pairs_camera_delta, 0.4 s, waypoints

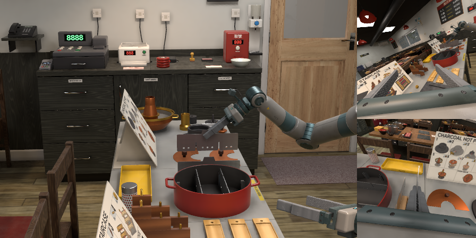R 117 68 2127, -78 61 14, -5 -28 96, 2. L 300 212 1286, -71 -12 69, 69 4 72, 128. Base. Camera 829, 0 -96 -28

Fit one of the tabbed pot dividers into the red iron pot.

R: position x=+3 y=+24 z=-165 rotation rx=-0.1 ry=-0.2 rz=+0.3 grip=-2 | L: position x=+0 y=+1 z=-1 | base forward=+0 left=+0 turn_left=+0.0
